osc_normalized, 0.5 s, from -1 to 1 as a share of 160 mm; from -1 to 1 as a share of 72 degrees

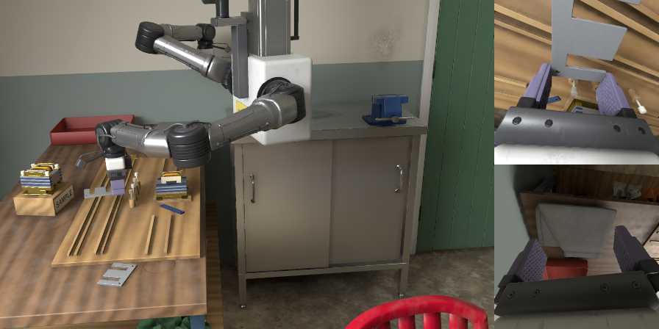R 48 -623 283, 0 0 -100, 0 100 0, 94. L 551 101 88, 0 0 -100, -6 -100 0, 63. Base. Camera 682 1652 703, -32 -88 -35, -94 35 -2

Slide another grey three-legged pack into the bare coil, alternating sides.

[0.000, 0.000, 0.000, 0.000, 0.000, 0.000, -1.00, -0.196, -0.250, 0.196, 0.000, 0.000, 0.617, -0.14, 0.000, 0.000, 0.000]
